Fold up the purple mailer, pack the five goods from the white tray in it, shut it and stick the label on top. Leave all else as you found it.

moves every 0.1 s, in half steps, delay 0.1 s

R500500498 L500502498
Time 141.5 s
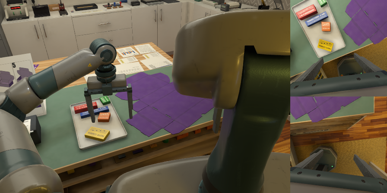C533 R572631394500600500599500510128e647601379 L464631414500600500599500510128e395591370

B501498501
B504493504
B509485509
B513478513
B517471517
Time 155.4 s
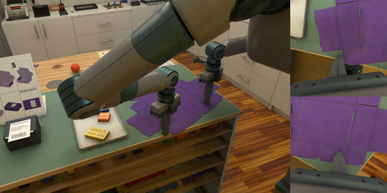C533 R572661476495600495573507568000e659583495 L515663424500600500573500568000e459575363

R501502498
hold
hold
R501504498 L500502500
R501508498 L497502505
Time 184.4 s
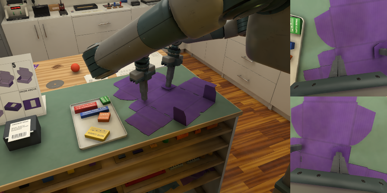C533 R528660518485598486570520568000e620571500 L493658484502600503571497570000e466566400

L469492462
L484498481496500502500
R504516490
hold
hold
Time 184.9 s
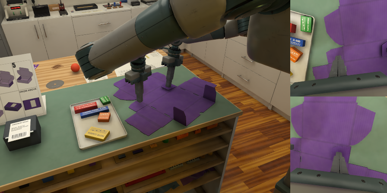C533 R528661518485598487570520568000e620571500 L489657479500600500571500570000e464565398

hold
L471504471
L440508445
L420516423
R502516489 L426522426
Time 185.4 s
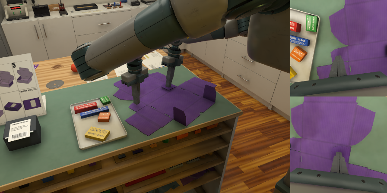C533 R528661518485598487570520568000e620571500 L481658472500600500571500570000e459564390

L451526449
L477524476
L497522493
L504520500
L506516501
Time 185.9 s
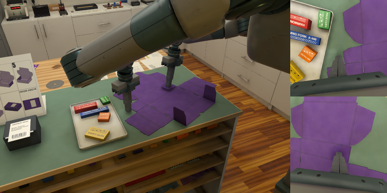C533 R528661518485598487570520569000e620571500 L475663466500600500571500570000e457564385

L508512502
L510508506
L516508512
L521508515
L525508520
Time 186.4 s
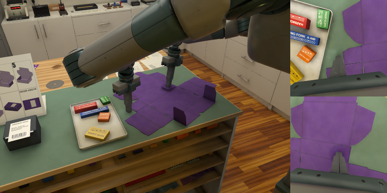C533 R528661518485598487570520569000e619571500 L475663467499600499571501570000e458565387

L523508519
L520506517
L516504512504502498500
L514500511506502494500
L515498509513502487500
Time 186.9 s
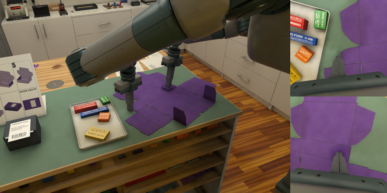C533 R528661518485598487570519569000e619571500 L476663468499600499571501570000e459565388

L514494508520500479500
L515488509525500475500
L517484510525500475500
L520474513518500483500
L526468518
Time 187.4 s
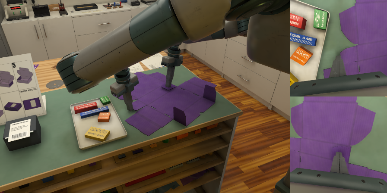C533 R528661518486598487570519569001e620571500 L477661468512598512570482569000e455565378

L534460528
L543460538504502498500
L552460549499502502500
L562462557495502504500
R497518486 L573470568494502506500
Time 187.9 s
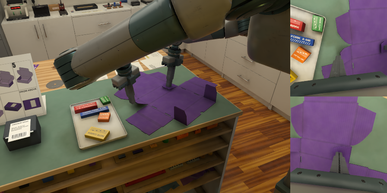C533 R529660519486598488570518569003e620571500 L481651474511599511570485570000e455561383

L582484576494502506500
L574494571e565518608
R502518492497500501500 L567498562499500502500
L555520548506500494500
L541542537511500490500
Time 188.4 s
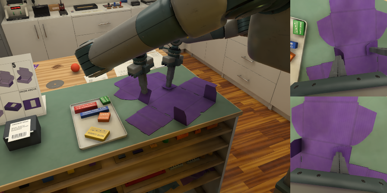C533 R528660518485598486570520568001e619571500 L497650488509599509571487569000e465564400

L526560523511500490500
L518564513510500492500
L509550505
L504534500
L503522499
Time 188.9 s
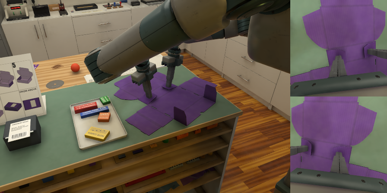C533 R528661518485598486570520568000e619571500 L501661492515598515570479568000e469570400

R501512491 L501512498499500502500
R508480498506500494500e462494493 L494482491494500506500
R516446508510500487500 L486448484488500512500
R531424526517500484500 L470424468485500517500
R548422541518500483500 L458422453483500520500
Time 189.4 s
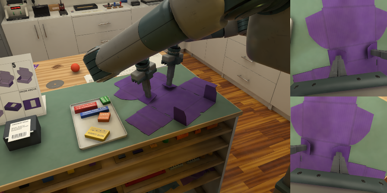C533 R530654520491599491571513569000e621569502 L498655490510599510571486569000e467566401

R563448555518500483500 L445448436481500519500
R566474561514500485500 L442474434483500516500
R551494548509500489500 L455492451
hold
hold
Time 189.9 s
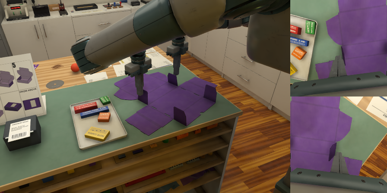C533 R541648530500600500572500570000e625563507 L488648480500600501571499570000e461560397

hold
R502500497
hold
hold
R520502479500502500500 L521498480501486498500
R537502459500506500500 L539496463503470495500
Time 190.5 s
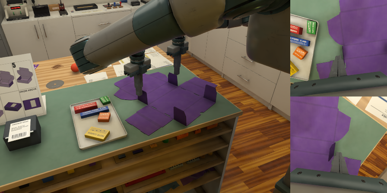C533 R541648531500600500571500570000e626562507 L488648480500600500571500570000e461560397

R554504446500510500500 L556494447504458493500
R557502441500510500500 L562492444505454491506
R559504442500510500500e531524491 L562494449505454491500
R557504441500510500500 L560498459505454489510
R557504441498510499500 L556502478503454488500
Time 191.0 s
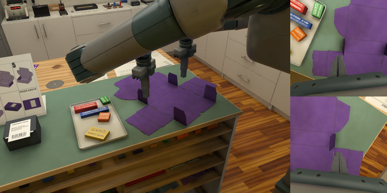C533 R551648520500600501576499565000e640566507 L499646470505600505547494588012e459565387

R558504440498510499500 L551506496501454487510
R558504440498510499500 L552510506501456487500
R560504441500510500500 L552512511501456487510
R560504441500510500500 L552512511501456487500
R561504439498510499500 L549512511501454487510
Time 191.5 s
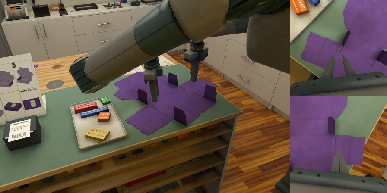C533 R563648508500600501581500559000e652569506 L510647470512599509514490598032e463572386

R562504442498510499500 L549512511502454485500
R562506442498510499500 L550512514502454485510e539540512
R561504443500510500500 L550510514503456488500
R557504441500510500500 L550510514503456488510
R556502443500510500500 L550510514501456487500
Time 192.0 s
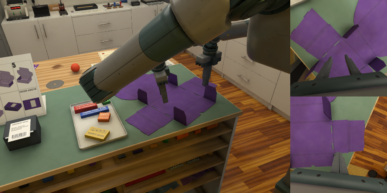C533 R577649495499600501585500552000e664571503 L522649473519597516476489596062e469580385

R556502443499510497500e528514485 L544512516501454487511
R556502443499510497500 L543516522501456484500
R553504444498508499500 L540522527499456483511
R544508443500508500500 L536524529499458483500
R529508445500506500500 L535526531499458483505
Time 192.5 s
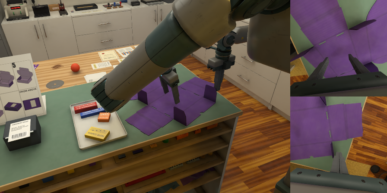C533 R587649484500600500589500547000e673573498 L530652478523595521448494585083e477588385

R505510449 L528536524499466486500
R485510460 L522544518499474490500
R480510471 L512544507499486494500
R488506485 L508536502
L504530498
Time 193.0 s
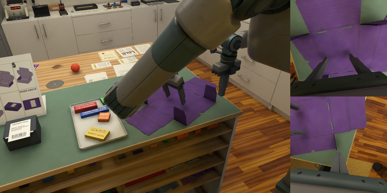C533 R587651476500600500590500545000e671577496 L535660483527593525431500572088e483593385

R501500498500502500500 L502526497
R493498507 L503528495500500500500
R484492518 L501530494
R471480529 L501532494
R464466536
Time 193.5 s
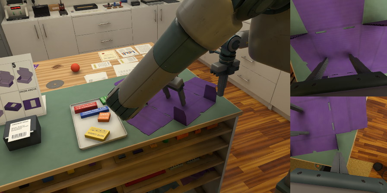C533 R586650477500600500590500544000e669576497 L534661483527593526431500572088e484593385

R453460542
R445460551
R439474557
R435486561
R434502558
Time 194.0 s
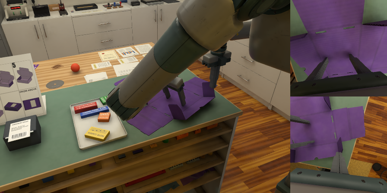C533 R576642487500600500590500544000e659572502 L534661483527593526431500572088e484593385

R439512557
R459520552
R483516543
R521484508
R548452480e528486508
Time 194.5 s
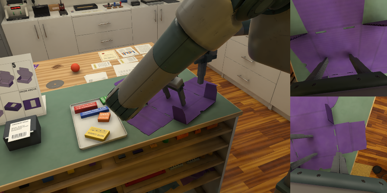C533 R566644498500600500590500544000e654571504 L534661483527593526431500572088e484593385

R550444503
R530464551
R488494591
R451516603
R419526601
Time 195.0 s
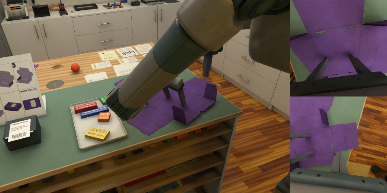C533 R572637505500600500590500544000e657566507 L534661483527593526431500572088e483593385

R405528597
R402528595
R402528595
R403528593
R403526589
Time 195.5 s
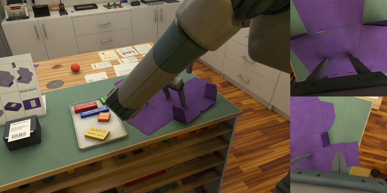C533 R552643526500600499590500544000e635564508 L534661483527593526431500572088e483593385

R407526575
R409524557503498502500
R406520527503496502500
R412520486505496503500
R434516459507498504500e404510450
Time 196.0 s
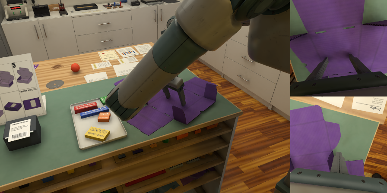C533 R532648540500600499589500545000e609560503 L534661483527593526431500572088e483593385

R475512457507502504500
R512498465
R533480473503502502500
R542466470502500504500
R555468456503500502500
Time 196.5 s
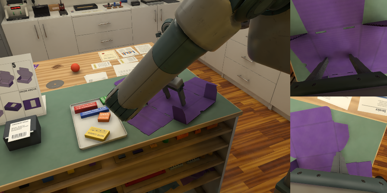C533 R528647533497600504590501544000e615563504 L534661483527593526431500572088e483593384

R563476447502500501500
R568488439502500501500
R569504437
R570520435500500500500
R565534439
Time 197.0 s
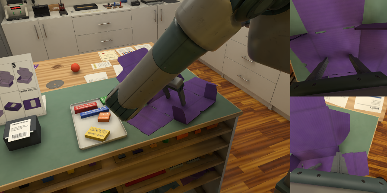C533 R540640522494600507590502544000e633565507 L534661483527593526431500572088e483593385

R554544451498500499500
R538548465
R520544482
R511542493
L503532495
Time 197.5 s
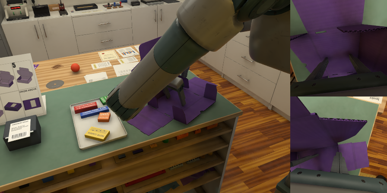C533 R549644513494600507590503544000e640568506 L534661483527593526431500572088e484593385

hold
hold
hold
L491492480493500507500
L483454463487500513504
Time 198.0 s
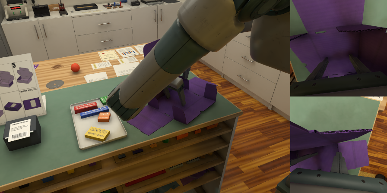C533 R550644512494600506590502544000e640568506 L534661483527593526431500572088e484593385

R498530508 L480422441482500517500
L490402428481500519511
L507412408479502522500
L519424397477502526506
L520442388475502525500e501488524
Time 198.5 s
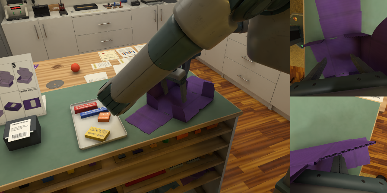C533 R549646514493600507590503544000e640569506 L533644467513598513430499572105e477588386

L509460381476500523503e492484514
L492490380480500518500e470472496
L476520389484500514492e455464482
L471552426489502510500
L476570466492502505491
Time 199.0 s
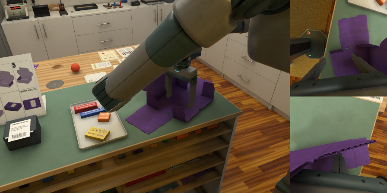C533 R549646514493599507590503544000e640569506 L532641446501600502430499572100e472584383

L482550498
L485518512
L483488520500500500500
L479480522500500500492
L478478524
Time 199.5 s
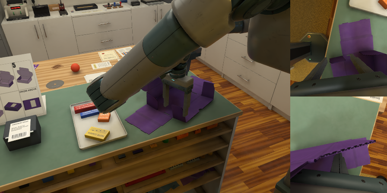C533 R549646514493599508590503544000e640569506 L527647447500600499431500572088e471583382

L478482524
L484490518
L491498511502500501500
L495502504
hold
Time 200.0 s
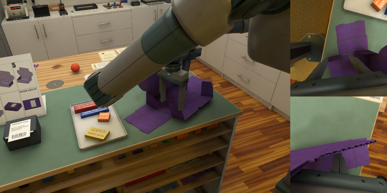C533 R548646514493599508590503544000e640569506 L524644450500600499431501572089e470581384

hold
hold
R506522494 L496498507502498501497
R506526494 L489492514502496501490
Re472516488 L480490521
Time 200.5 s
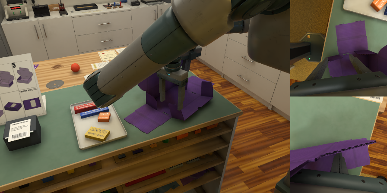C533 R548646514493599508590503544000e640569506 L523643451501600499430501572080e469580384

R506526494 L475494525501498503492
L472500527
L470504531
L465512535
L461518537
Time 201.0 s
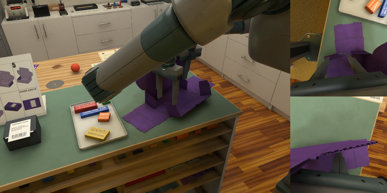C533 R548646514492599508590503544000e640570505 L518640456501600498430502571073e468577387

L461528537
L462538535504498505493
L468544530
L476550520504500505495
L488556509
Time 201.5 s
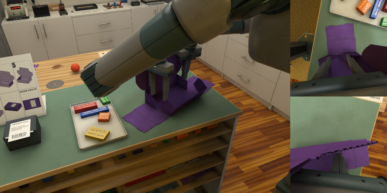C533 R548646514493599508590503544000e640570505 L510642465501600499429502571058e467575390

L498560499
L506556490
hold
R503500499500500500500 L499502502500500500500
hold
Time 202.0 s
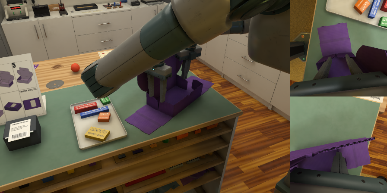C533 R548646514493599508590503544000e641570505 L509645466500600500429500571058e467576390

hold
R502502497
L503504495
hold
R502508497 L503508495
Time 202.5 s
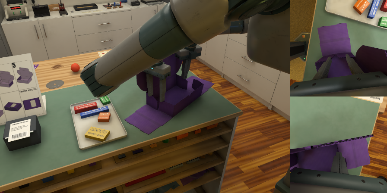C533 R548645514492599508590503544000e641570505 L508645466501600499429501570060e467575390

R504512498 L504514498
R510514504 L504518498
R517514515 L504520498
R524512522 L504520498
R527510526 L504520498
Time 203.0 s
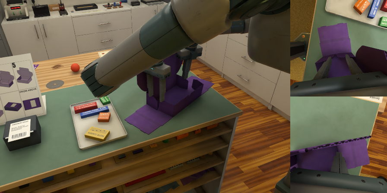C533 R550646516492599508590503544000e643569506 L509645466501600499429501570058e467575390

R522496521
R519478514498500499540
R539464501497490498540
R566460489494478499540
R592484491492470498531
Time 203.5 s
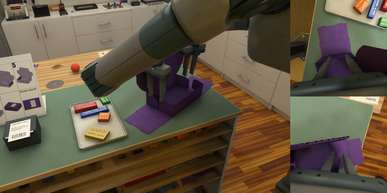C533 R557641518492600506587504549043e650565508 L508645467500600500429500570059e467575390

R599514502490468496530
R596542516490470496500
R589560524490472496506
R584568528492476498500
R579572525493478496500
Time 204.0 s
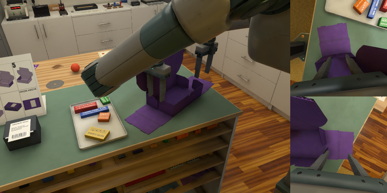C533 R577648521494600498575506566079e666563507 L508645467500600500429500570059e467575390

R560572520497484498500
R538572511498490499500
R516562505
R505544503500498500500
R498526499
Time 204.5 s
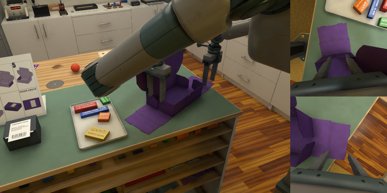C533 R585662524495600495570507572079e670566505 L508645467500600500429500570059e467575390

hold
R493506493
R490502489
R486502484
R486502484
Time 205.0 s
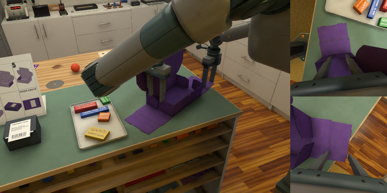C533 R584663523495600495569507572079e668567505 L508645467500600500429500570059e467575390

R487500487
R488500485
R489498487
R491496488
R492492490
